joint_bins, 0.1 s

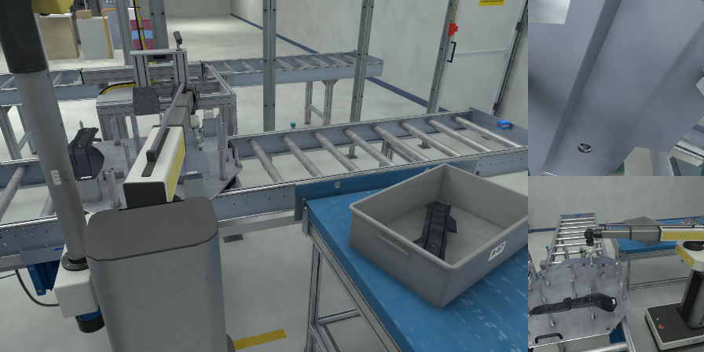R joints 13 197 197 4 -91 82, 865 -164 177, 0 7 -100, -7 -99 -7, 142, tips 0 -85 144, 68 40 147, -75 44 142. Torso joints 821. Camera -822 -36 890, 85 -24 -47, -28 -96 0

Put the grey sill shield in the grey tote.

128 128 128 128 128 128 246 128 128 128 128 128 128 128 128 128 134
